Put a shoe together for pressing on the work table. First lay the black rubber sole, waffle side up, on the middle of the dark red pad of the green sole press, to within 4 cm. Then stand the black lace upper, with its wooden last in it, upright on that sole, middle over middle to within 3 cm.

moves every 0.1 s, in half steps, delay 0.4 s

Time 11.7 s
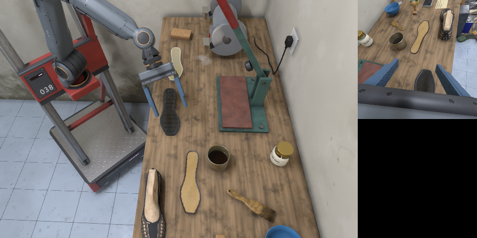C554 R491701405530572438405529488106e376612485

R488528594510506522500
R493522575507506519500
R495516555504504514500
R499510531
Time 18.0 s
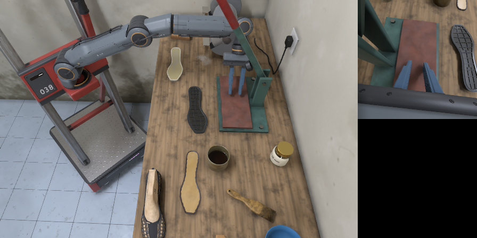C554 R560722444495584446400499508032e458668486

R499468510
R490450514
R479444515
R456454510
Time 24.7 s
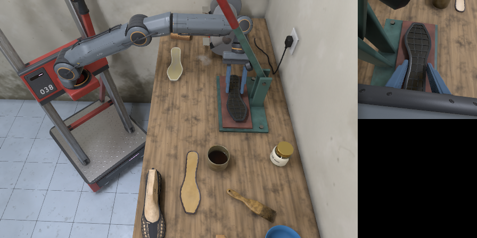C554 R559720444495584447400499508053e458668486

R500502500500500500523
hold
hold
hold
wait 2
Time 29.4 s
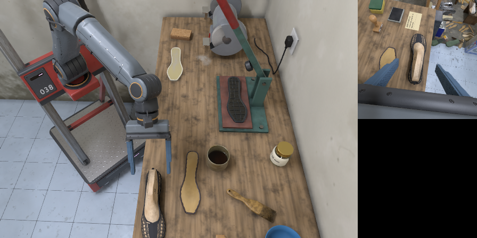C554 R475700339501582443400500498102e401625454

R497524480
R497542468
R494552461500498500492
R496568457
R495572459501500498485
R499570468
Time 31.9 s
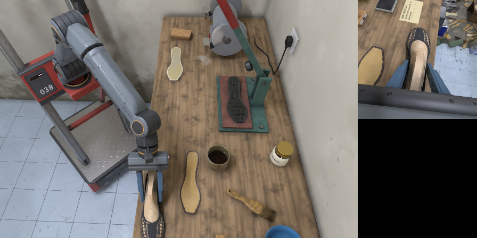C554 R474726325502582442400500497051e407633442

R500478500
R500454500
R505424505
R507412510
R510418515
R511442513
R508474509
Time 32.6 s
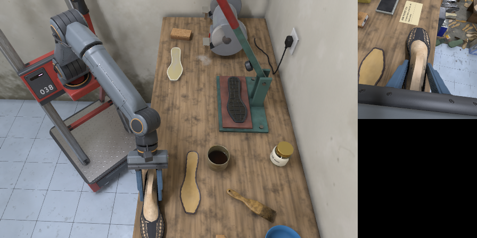C554 R474722325502582443400500497051e406632443

hold
hold
R508496517
R515496534
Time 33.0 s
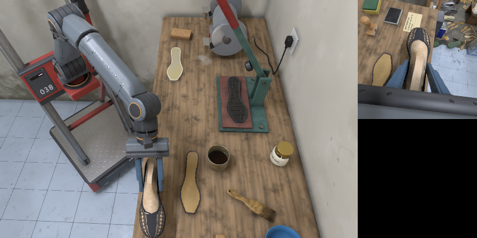C554 R476708328502582443400500497051e405630446

R525496557
R532500571
R541498589502500501500
R544498594
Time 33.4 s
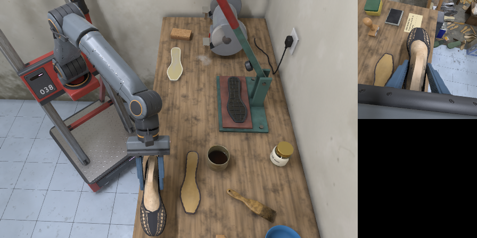C554 R477706329502582443400500497051e405629447

R545498598
R547498599
R547500599502502499500
R547498599
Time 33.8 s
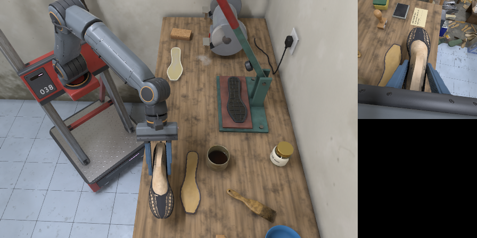C554 R482706341502582442400500497051e405626454

R545498598
R545498598502500501500
R545500598502502501500
R547498599
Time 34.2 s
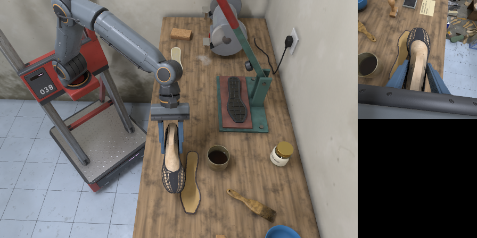C554 R492706361501582443400500498051e407624462

R545498596502500499500
R545498598502500499500
R545500598502502501500
R547500599502502501500
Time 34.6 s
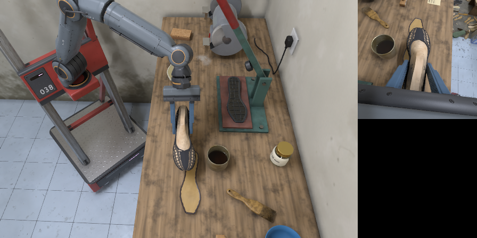C554 R502706382501583444400500499051e409624469

R545498596
R545498598
R549500597502500501500
R552500594
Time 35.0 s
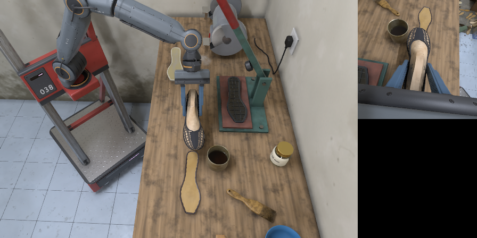C554 R511706402500583445400500500051e413624475

R563500585
R575502571501502498500
R590506550
R597508532
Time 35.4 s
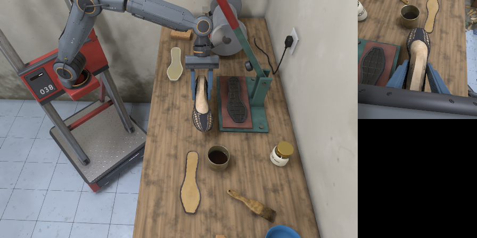C554 R522706426499584445400500501051e420627481

R600510514
R595512502
R571524497
R547532497
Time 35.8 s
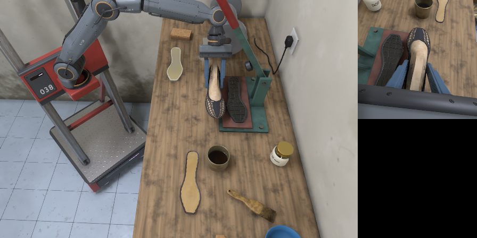C554 R538707441499584446400500502051e433637486

R523530498
R508524500
R500510500
hold
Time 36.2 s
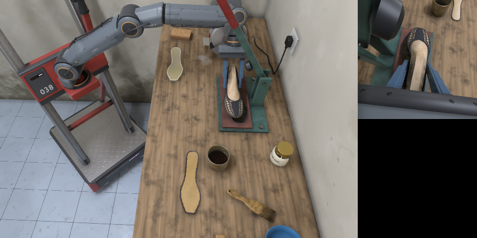C554 R556711442498584446400500502051e452658486

R500504500
hold
R500506500502500501540
R500506500502500501540
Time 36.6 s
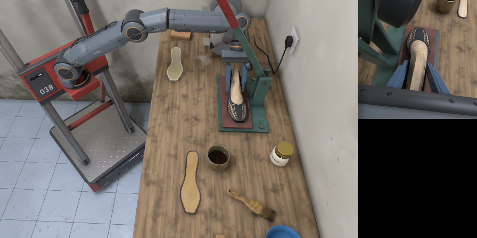C554 R559716442499584446400500502051e454662486

R500506500500500500540
R500504500500500500535
hold
hold
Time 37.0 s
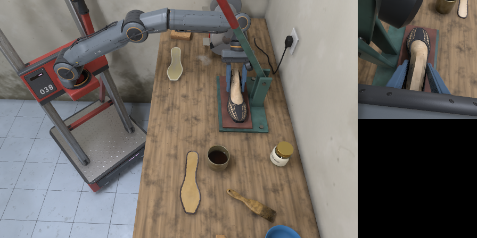C554 R559716442499584446400500502051e455662486

R498498499
R496484505
R494464515
R490440526
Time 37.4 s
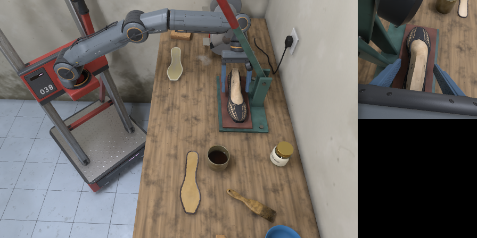C554 R559717442499584446400500502093e455662486

R486424534
R474412538
R460414538
R437436532
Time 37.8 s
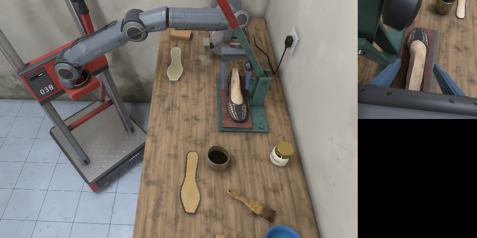C554 R558712444499584446400500502093e454661487

R418464525
R407478519
R410486518
R423490514502500501500
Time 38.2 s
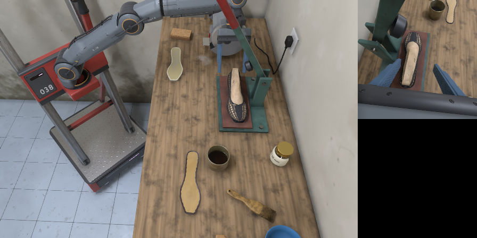C554 R554696451499584446400500502093e450655490

R445492509
R470496504
hold
hold
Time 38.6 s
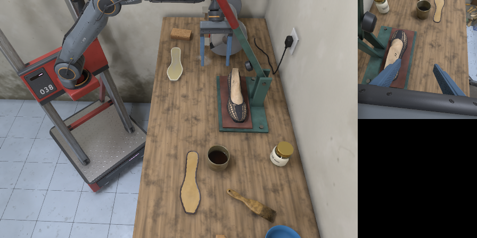C554 R534690456500584446400500501093e430634492

hold
hold
hold
hold
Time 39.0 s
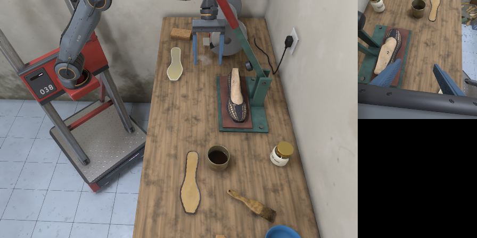C554 R528689457500584446400500501093e423629492

hold
hold
hold
hold
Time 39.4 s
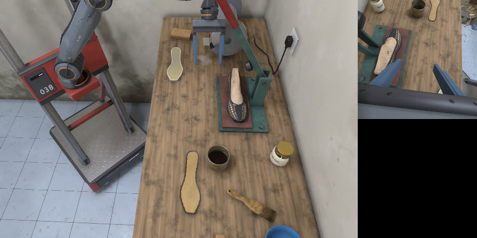C554 R528689457499584446400500502093e423629492

hold
hold
hold
hold
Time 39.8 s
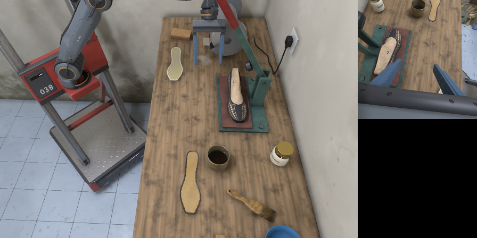C554 R528689457499584446400500502093e423629492

done
